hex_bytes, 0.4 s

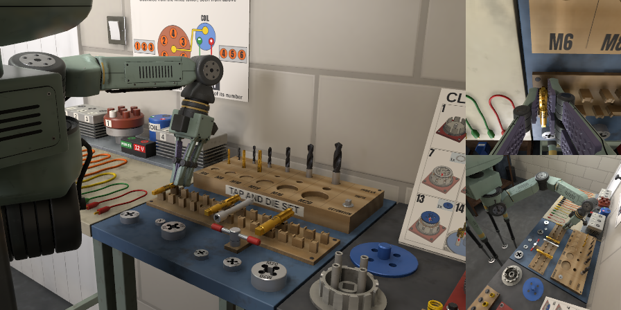R -117 373 1017, -22 93 -28, 79 0 -61, 11. Base. Camera 416, 0 30 95, 100 -1 0

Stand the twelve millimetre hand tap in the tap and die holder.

7D07FD7B480288B7FEFFF800800800
